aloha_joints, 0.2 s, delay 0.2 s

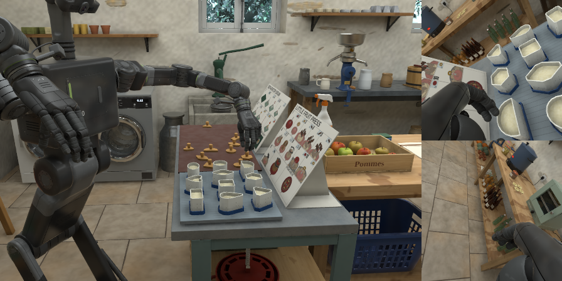R joints 138 85 -107 123 -93 84 -141, 370 -360 362, 0 0 -100, 100 0 0, 96, tips 15 -12 123, 21 106 124, 4 106 125, -13 107 122, -28 104 102. L joints 59 80 -66 93 107 -52 -40, 444 415 135, 1 0 -100, -73 69 0, 32, tips 15 -23 124, 24 -70 126, 6 -70 125, -10 -40 66, -21 -39 59. Torso joints 380. Base. Camera 902 -796 587, -43 85 -32, 89 45 0
[1.025, 1.393, -1.159, 1.626, 1.864, -0.908, -0.697, 0.34, 0.015, -0.023, 0.124, 0.024, -0.070, 0.126, 0.006, -0.070, 0.125, -0.010, -0.040, 0.066, -0.021, -0.039, 0.059, 2.408, 1.475, -1.875, 2.149, -1.618, 1.466, -2.468, 1.00, 0.015, -0.012, 0.123, 0.021, 0.106, 0.124, 0.004, 0.106, 0.125, -0.013, 0.107, 0.122, -0.028, 0.104, 0.102, 0.380, 0.000, 0.000, 0.000]

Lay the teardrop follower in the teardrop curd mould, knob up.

[0.897, 1.502, -1.162, 1.488, 2.153, -0.937, -1.145, 0.34, 0.015, -0.023, 0.124, 0.024, -0.071, 0.126, 0.006, -0.070, 0.126, -0.010, -0.040, 0.067, -0.021, -0.039, 0.060, 2.408, 1.474, -1.875, 2.149, -1.618, 1.466, -2.468, 1.00, 0.015, -0.012, 0.123, 0.021, 0.106, 0.124, 0.004, 0.106, 0.125, -0.013, 0.107, 0.122, -0.028, 0.104, 0.102, 0.380, 0.000, 0.000, 0.000]
